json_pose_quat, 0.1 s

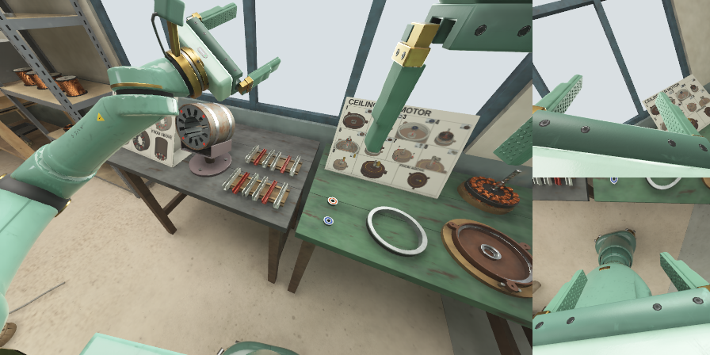R 323 -128 437, 0 0 -100, 0 -100 0, 110. L 552 105 483, 76 -60 24, -38 -72 -58, 110. Base. Camera 157 13 530, 70 12 -70, 16 -99 0
{"right": {"position": [0.323, -0.128, 0.437], "rotation": [0.000, -1.000, -0.001, 0.000], "gripper": 0.110}, "left": {"position": [0.552, 0.105, 0.483], "rotation": [0.012, 0.491, -0.373, 0.787], "gripper": 0.110}, "base": [0.000, 0.000, 0.000]}

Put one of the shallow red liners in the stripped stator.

{"right": {"position": [0.324, -0.128, 0.437]}, "left": {"position": [0.582, 0.135, 0.385], "rotation": [0.051, 0.653, -0.294, 0.696]}}
